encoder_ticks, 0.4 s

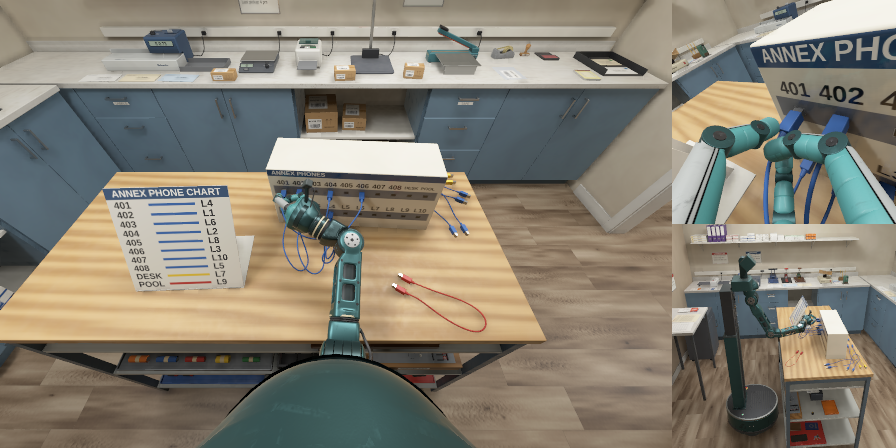R joints 4 19 87 102 -65 57, 646 148 158, 78 58 -22, 27 -64 -72, 17, tips 0 -14 153, -9 -5 133, -22 13 152. Torso joints 697. Base. Head 0 50. Camera 107 0 688, 64 0 -77, 0 -100 0
2099,2265,3035,3204,1308,2691,17,0,-14,153,-9,-5,133,-22,13,152,697,0,0,2048,2048,2617

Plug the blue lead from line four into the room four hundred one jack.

2096,2261,3050,3183,1307,2701,17,0,-14,153,-10,-5,133,-22,13,153,697,0,0,2048,2049,2617
